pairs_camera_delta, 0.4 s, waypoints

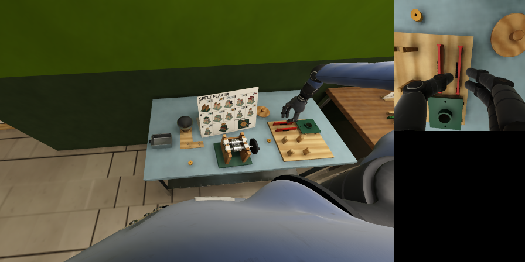R 645 -94 1038, 0 57 82, -8 -82 57, 26, tips 0 -25 177, 15 23 178, -15 23 178. Base. Camera 904, -1 -54 -84

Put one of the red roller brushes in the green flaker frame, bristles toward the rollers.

position x=-1 y=+3 z=+5 rotation rx=+0.2 ry=+0.0 rz=+0.0 grip=-1 thumb thumb_x=+0 thumb_y=+0 thumb_z=+0 index index_x=+0 index_y=+0 index_z=+0 middle middle_x=+0 middle_y=+0 middle_z=+0 | base forward=+0 left=+0 turn_left=+0.0
